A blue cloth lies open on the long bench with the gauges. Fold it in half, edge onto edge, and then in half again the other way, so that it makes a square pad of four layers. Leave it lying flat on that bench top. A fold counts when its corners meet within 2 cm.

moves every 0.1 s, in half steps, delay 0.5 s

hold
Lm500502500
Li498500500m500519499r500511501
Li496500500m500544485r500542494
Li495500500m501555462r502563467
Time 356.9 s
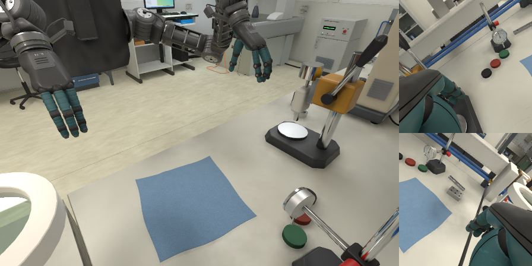C535 R433559347499600500563501422096t515488623i521606624m504606625r487607622e336543344 L538553408500600500436500577096t515512623i521394624m504394625r487393622e519558500

Lm502541456r503551448
Li498500500m502517469r503523456
hold
Lm500501494r500500492
Lm500500496
Rm500498500 Lm500500497
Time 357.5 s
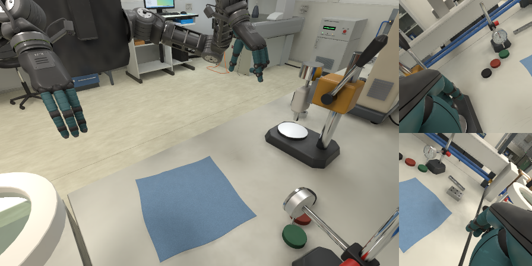C535 R433559347499600500563501422096t515488623i521606624m504606625r487607622e336543344 L538553408500600500436500577073t515512623i516395624m505452591r489457591e519558500

Ri498500500m500481499r500489501
Ri496500500m500456485r500458494
Ri495500500m502445462r502437467 Lr500499499
Rm502459456r503449447
Ri498500500m502483469r502478457
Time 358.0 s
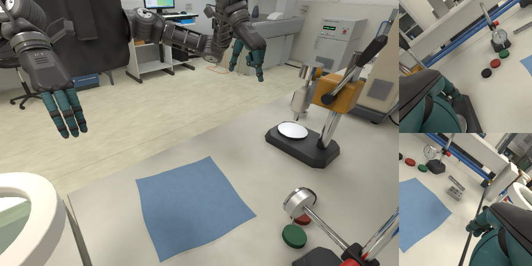C535 R433559347499600500563501422096t515488623i521606624m504606625r487607622e336543344 L538553408500600500436500577072t515512623i515394624m506456575r490460567e519558500

Rr501496479
Rm500499494r500499493
Rt500501500i500499500m500500496r500500495 Lt500499500i500501500
R512506493500504500500t500512501i500489501m500500497 L495508482500504500500t500488501i500511501
R532516482500510500500t500514501i500488501 L488518453500510500500t500488501i500512501
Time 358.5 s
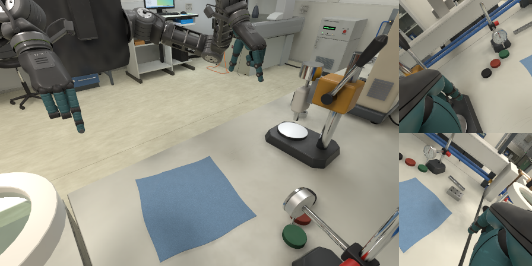C535 R433559347499600500563501422071t515488623i516604624m506544581r490540574e336543344 L538553408500600500436500577072t515512623i515394624m506456575r490459566e519558500

R542524474500514500500t500515501i500485501 L483526433500514500500t500485501i500515501
R544526475500514500500t500513500i500486500 L481530431498516499500t500487500i500514500
R542528476498514499500t500513500i500487500 L480534435500516500500t500487500i500514500
R541530478499514498500t500513500i500488500 L483534440500514500500t500487500i500512500
R539530477501512498500t500512500i500488500 L483534440498512499500t500488500i500512500
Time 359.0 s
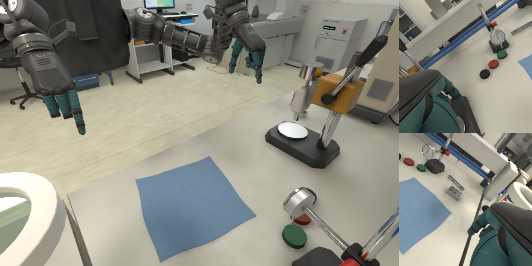C535 R436561345499600500560501420057t515498624i516595625m506544575r490540566e339544343 L537555404500600501439499579057t515503624i515404625m506456575r490459566e518559497

R537530479500510500500t500510500i500488500 L485536442498510499500t500490500i500512500
R536532481498510499500t500509500i500493500 L484536446498510499500t500491500i500509500
R534534480498508499500t500507500i499495500 L485538448500508500500t500492500i500504500
R532536482500506500500t500503500i499497500 L486540451500506500500t500499500i500502500
R530534481t500500499i500499500 L488540453t500495499i500508499m500500498r500500499
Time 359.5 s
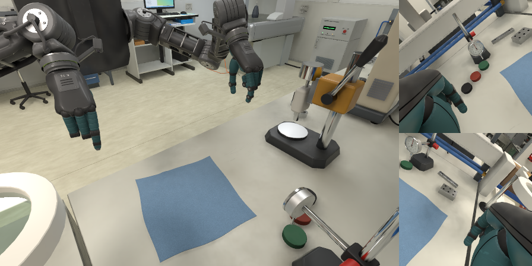C535 R448568338500600501549501413027t515517624i516575625m506544575r490540566e350547344 L532564386500600501451499587028t515483624i515425625m506456575r490459566e515562485

R529536483499502498500t500505499i501494499m500500499r500500499e517506505 L487542457t500498500i500502500m500500499r500501500
R527538484t500501500i500499500r500501500 L488544460t500493499i500505499m500500499r500500499
R525538486t500505500i500495499r500500499 L490546462t500500501i500497500m500500501r500500501
R525542486t501508498i501491498m500500497r500500497 L490546462t500501500
R524542488t500499500i500501500m500500501r500500501 L489548464i499497501
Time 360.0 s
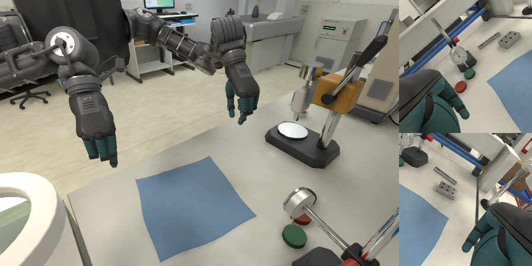C535 R457578333499600500544501410014t515526624i515567625m506544575r490540566e358550345 L528575372500600501456499590014t515474624i516435625m506456574r490459566e511565475

R522544487i499505501 L490550466
R522546487m500500502r500500502 L490554468
R522548489 L492554469
R517548490 L493556473
R517548490 L492556475
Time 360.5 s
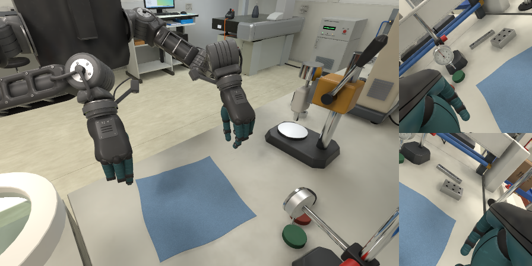C535 R464589329500600500543500410003t516533623i516559624m506544572r490540564e363553347 L525587361500600501456499590011t515472624i516435625m506456574r490460566e506568468

R512536493 L495542482
R505516497
hold
R500500500
hold
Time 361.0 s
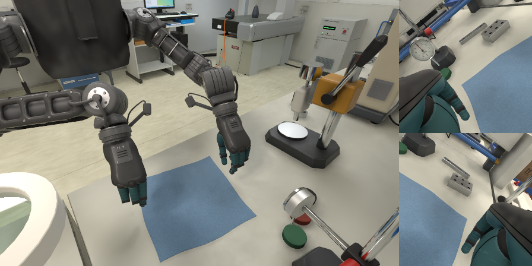C535 R469602326500600500543500410012t515528624i515565625m506544574r490540566e367558350 L523602353500600501456499590012t515472624i515434626m506456574r490460566e501571463

R502506501 L499506496
R506516502e508498500 L498512491500502500500
R506522502 L498516491
R504520501 L500516494
R502520501 L499518498
R500516500 L500518500
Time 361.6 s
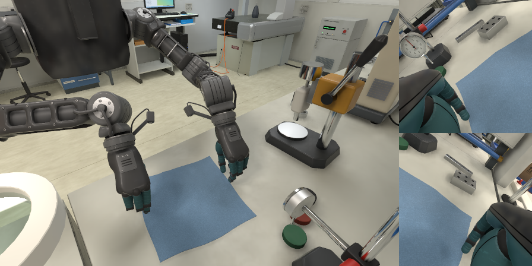C535 R470604326500600500543500410012t515528624i515565625m506544574r490540566e368559350 L522604352500600500456500590012t515472624i515434626m506456574r490460566e500572462

R500512500 L499514502
Li500499500
Li500498500
hold
Li500498500
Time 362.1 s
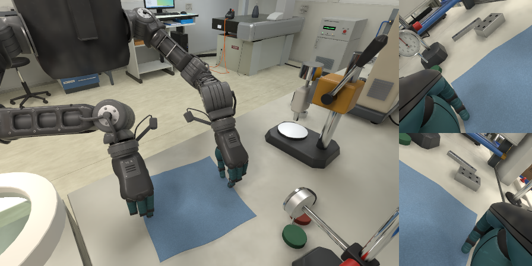C535 R471609326500600500543500410012t515528624i515565625m506544574r490540566e368561351 L522608350500600500457500590012t515472624i515435626m506456574r490460566e499573461

R498500501 L499506504
R498494501t500501501 L499494504t500499501i500497501
R498492501 L497490503t500497500i500502500
R499494498 L499492502t500492498i501508498m500500497r500500498e507492504
R499502496 L501502502t500501500i500501500m500501500r500501500
R501514498t500500499 L501512502m500500501r500500501
R499516502 L498516501r500500501
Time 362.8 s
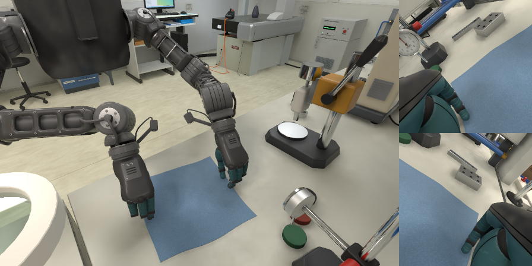C535 R471609326500600500543500410012t515528624i515565625m506544574r490540566e368561351 L522608350500600500457500590012t515472624i515434625m506456574r490460566e499573461

R499510502
Rt501501500i500499500 Lt500499500i499500500
Rt501506499i501494499m500500499r500500499 Lt500494499i500504499m500500499r500500499
R498510501t502511498i502490497m500500497r500500497 Lt501490498i501508498m500500497r500500497
Rt502513497i502488497
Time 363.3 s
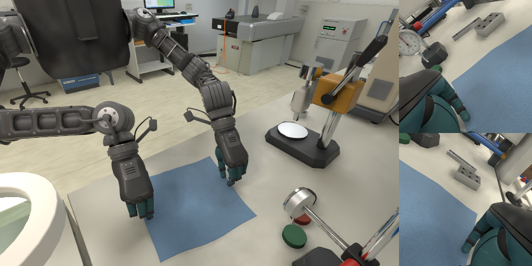C535 R471609325500600500543499410011t514528624i515565625m506544574r490540566e368561351 L522608351500600500457500590009t515470624i516436625m506457574r490460566e500572462

Rm500500497r500500497 Lt501492498i501507498m500500497r500500497
Rt500506499m500500497r500500497 Lt501493498i501506498m500500497r500500497
Rt500504499i500497499m500500497 L498508499m500500497r500500497
Rt500505499i500496499m500500497r500500497 Lt501493498i501506498m500500497r500500497
Lt501495499i501505499m500500497r500499497
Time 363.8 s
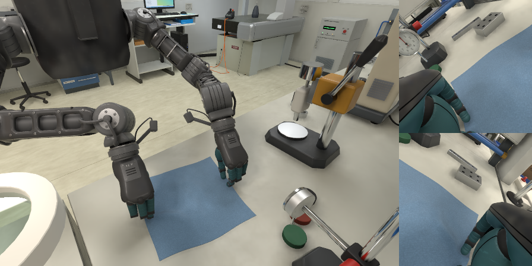C535 R471610325500600500543500410002t515534623i517558624m506544572r490540564e368561351 L522609351500600500457500590001t515465623i516442624m507456572r490460564e500573462

R498502501t500503499i500497499 L499500502t500497500i500503500m500500497
R498494501t500498501i500502501m500500502r500500503 L499492502t500499500i500501500r500499498
R498488501t500491502i499509502r500500506 L499488502t500499500i500499500r500500499
R500490500t500492502m500500502 L500490500t500502501i500497501m500500502r500501503
Rt500489501i499511501m500500502r500500504 Lt500511502i499489502m500500507r500502506
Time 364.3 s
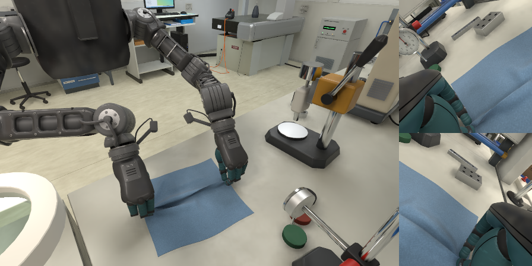C535 R471610325500600500543500410000t516540622i517554623m506544568r490540560e368561351 L522609351500600500457500590000t516461622i517446623m507456568r490460560e499573462

Rt499495501i499504501m500500502 Lt499510502r500502507
R500506500t499493500i499506500m500500502 L498506499t500512501i499489501m499500505r500500505
R500512500t500499500i500501500m500500502 L500512500t500504500i499496500r500499503
R500512500t500499500i500501500m500500502 L500512500t500502500m500500502
R500510500m500500502 L500510500m500500501
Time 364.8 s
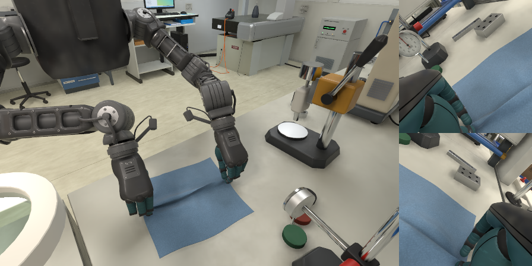C535 R471608325500600500543500410005t515532624i516562625m506544570r490540565e368560351 L522607351500600500457500590000t516462623i517444624m507456567r490460559e500572462

Lt500497499
R498510501t501507499i500495499r500500499 Lt501491498i501505499m500500499r500500499
Rt502512498i501490498m500500497r500500497 L499510504t501486497i501509498m500500497r500500497
Rt502514497i502488497 Lt501486497i501512497
R498510501t501511497i501490497m500500497r500500497 Li501508498m500500497r500500497
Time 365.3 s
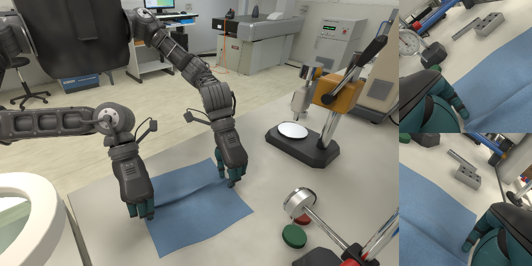C535 R471610325500600500543500410015t514526624i515567625m506544573r490540566e368561351 L522608351500600500457500590014t515474625i515433625m506456574r490460566e499572462

Rt500505499i500496499m500500497r500500497 Lm500500497r500500497
Rt500503499i500497499m500500497 L499506502t500496499i500503499m500500497
Rt501504499i501496499m500500497r500500497 Li500504499m500500497r500500497
Rt501505499m500500497r500501497 Lt500496499m500500497
Rm500500497 Lt500495499m500500497r500499497
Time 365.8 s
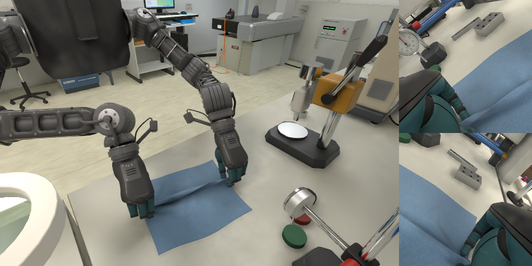C535 R471610325500600500543500410000t515537622i517556623m507544571r490540563e368561351 L522609351500600500457500590000t516460622i516443623m506456571r490460563e499573462

R498508501i500495499m500500497r500501498 L499508502i501505499m500500497
Rt500506499m500500497r500501498 Lm500500497r500499498
Rm500501498 Lm500499498r500499498
Rt501507498i501494498m500501498r500501499 Lt501494498i501506498m500499498
Ri501493498r500501499 Lt500493498r500499499
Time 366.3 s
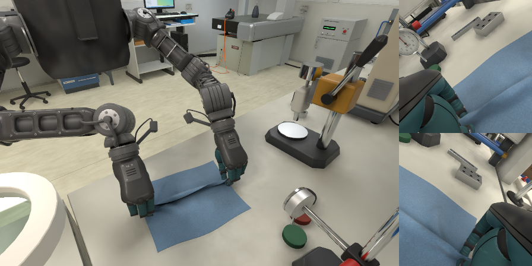C535 R471610325500600500543500410000t516539622i517555623m507544567r490541559e368561351 L522609351500600500457500590000t516459622i516443623m506456567r490460559e499573462

Rt501507498
hold
Rt501508498
hold
hold
R496508501i501492497 L499506504
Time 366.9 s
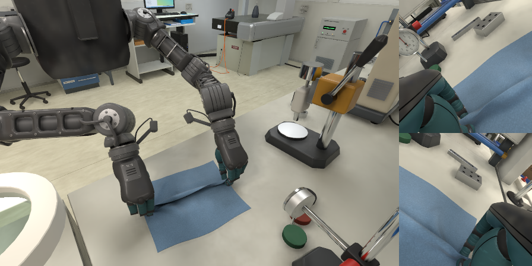C535 R471610325500600500543499410000t515539623i516554624m507545562r490543556e368561351 L522609351500600500457500590000t516459622i517444623m507455562r490457556e499573462

R493490502 L494488507500498500500
R491468504502496501500t501508497 L489466510500496500500
R489452503500494500500 L482452514500494500500
R487448501500492500500e481476487 L475448516500490500500
R484450504500484500500e475474485 L464452527500486500500i501507498
R476454504499478502500 L450454538500480500500
R472456505500472500500 L435458549502472501500
R468456504500464500500 L425458556502464501500
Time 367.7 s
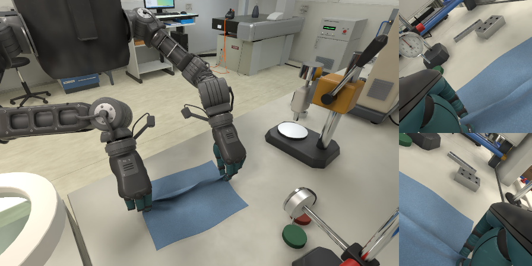C535 R469604326500600500545500411000t515539623i516554624m507545562r490543556e366559350 L520603353500600500455500589000t516459622i517443623m507455562r490457556e501572463

R467460506500462500500 L420460559501462502500t501492498
R471466509500462500500 L418464559501462502500e491510494
R475470510500464500500 L421470555502464501500i501507498
R477472510502468501500 L427472549502466499500i501508497
R481478509502474501500 L434478536502474501500t501492497i501509497e496484478
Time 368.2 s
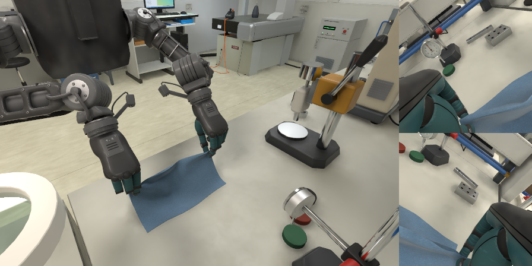C535 R463591327500600500564500424000t515539623i516554624m507545562r490543556e356554346 L505590364500600500436501577000t516459623i517444624m507455562r490457556e501575468

R487484509500478500500 L443484526502480501500e541422486
R490488508500480500500 L455488527504480501500e563380490
R491486510500478500500 L452486531503476503500e554358484
R484486512500472500500 L435486534501472502500e531352471
R485490510502476501500 L444490531502476501500e510384472
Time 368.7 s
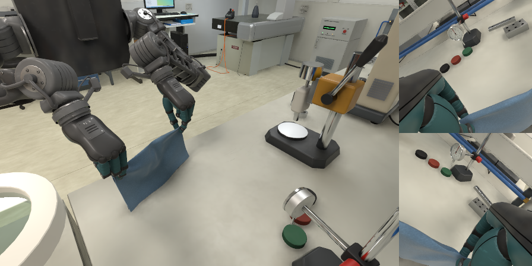C535 R456583330500600500585500447000t516539623i516554624m507545562r490543556e346551345 L485582378500600499415501553000t515459623i516443624m507455562r490457556e499576465

R493496504 L473496516504486501500e500440484
R500498500500498500500 L495498505e498484493
L502498501501500502500
hold
R498502499
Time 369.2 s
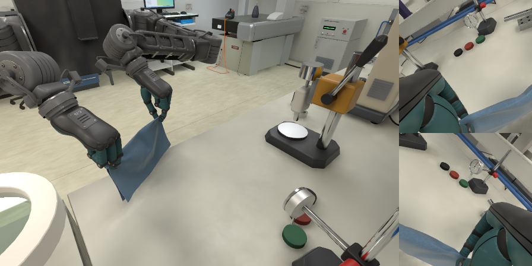C535 R452580332500600500594500467000t516539623i516554624m507545562r490543556e341550344 L470578386501600499406501534000t515459623i516444624m507455562r490457556e509542459

hold
hold
hold
hold
hold
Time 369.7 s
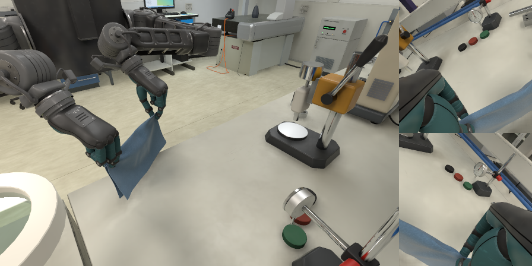C535 R452579332500600500595500468000t516539623i516554624m507545562r490543556e341550344 L470578386500600500405500532000t515459623i516444624m507455562r490457556e509540459

hold
hold
hold
hold
hold
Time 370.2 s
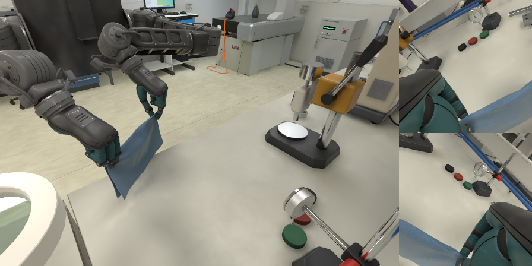C535 R452580332500600500595500468000t516539623i516554624m507545562r490543556e341550344 L470578386500600500405500532000t515459623i516444624m507455562r490457556e509540459

hold
hold
hold
hold
hold
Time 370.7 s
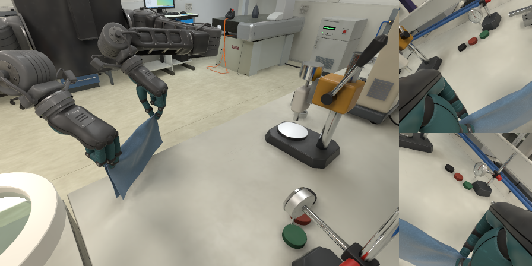C535 R452580332500600500595500468000t516539623i516554624m507545562r490543556e341550344 L470578386500600500405500532000t515459623i516444624m507455562r490457556e509540459

hold
hold
hold
hold
hold
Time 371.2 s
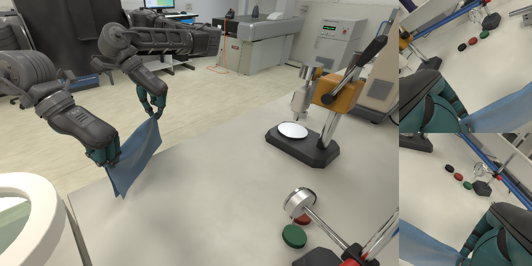C535 R452580332500600500595500468000t516539623i516554624m507545562r490543556e341550344 L470578386500600500405500532000t515459623i516444624m507455562r490457556e509540459

hold
hold
hold
hold
hold
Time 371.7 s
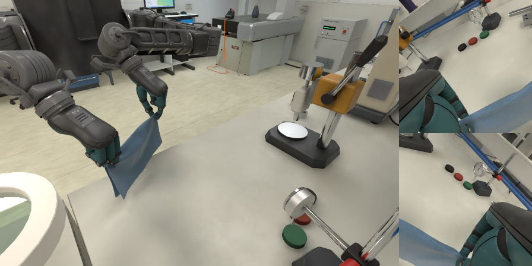C535 R452580332500600500595500468000t516539623i516554624m507545562r490543556e341550344 L470578386500600500405500532000t515459623i516444624m507455562r490457556e509540459

R514510495 L514512495e506488508
R529522491 L529522491e509478513
R547530488 L545530485e515468521
R559536483 L557536482e515476523
R568542479 L568540479e514498525
R575546477e574510512 L575546475e511512522
R579554476 L577554475
R577554475 L577558475
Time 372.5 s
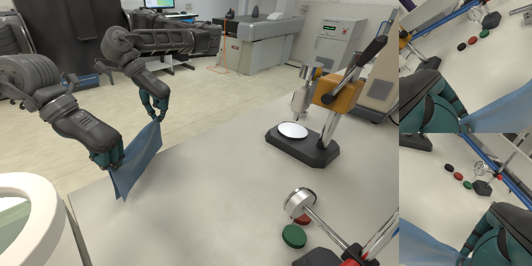C535 R456583331500600500595500468000t516539623i516554624m507545562r490543556e347551345 L474581385500600500405500532000t515459623i516444624m507455562r490457556e511536461

R570558478 L568558477
R561550481 L559550481
R546540483 L545542485
R534530489 L534530489
R518516495 L516516494
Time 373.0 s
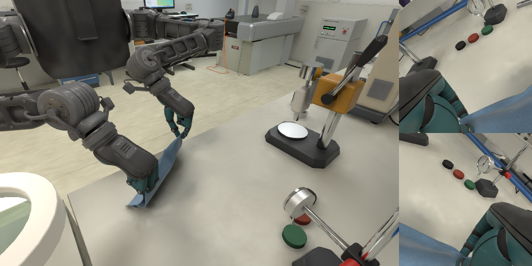C535 R476595325500600500595501468000t516539623i516554624m507545562r490543556e367554349 L493594378500600501405499532000t515459623i516444624m507455562r490457556e514539466

hold
R499500498 L500500500
hold
hold
R500498500t500508498m500500501 L500498500t501492497m500500501
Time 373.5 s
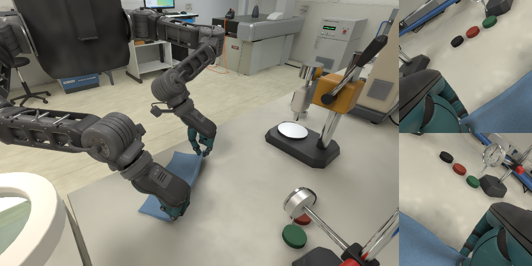C535 R489607320500600500595500468000t516539623i516554624m507545562r490543556e381556355 L506605374500600501405499532000t515459623i516444624m507455562r490457556e514543467

R500496500t500501499i500499499m500499504r500499503 L500496500t501499499i501503499m500500502r500501503
R501494498t499493501i499507501m500497506r500499505 L500494500t500508501i499495501m500501507r500501505
R502490499t500490501i499510501m499499509r500496508 L500490500t500512501i499492501m500501510r500504507
R504478499t500485502i499514502r500498507 L502478499t500517501i499487501r500502507
R504468499t500492501i499508501m500501505r500499505 L507468498t500508501i499494501m499500505r500500505
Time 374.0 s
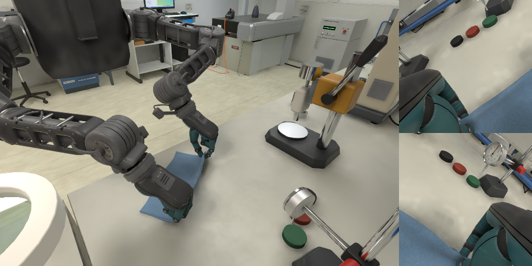C535 R489607320500600500595500468000t516539623i516554624m507545563r490543556e380556355 L506605374500600500405500532000t515459623i516444624m507455562r490457556e514543467

R499466502502504501500t500491500i500508500m500500502 L510468494498504499500t500508500i499492500r500499503
R494468509502510499500t500496500i500503500 L511472490498510499500
R481472516502518499500t500494500i500506500m500500501 L512476487498518501500t500506500i500494500m500500501
R473476524505526497500t500495500e464494480 L514478485495526503500t500505500i500496500
R469480529507532498500i500504500e460494481 L517484484493532504500t500504500i500496500
